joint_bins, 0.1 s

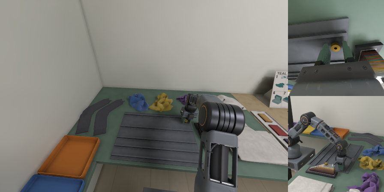R joints 8 38 85 0 57 -13, 578 -69 28, 0 0 -100, 9 -100 0, 36. Torso joints 405. Base. Camera 27 176 628, 80 9 -60, 11 -99 0

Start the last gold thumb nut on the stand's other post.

128 128 128 128 128 128 97 128 128 128 128
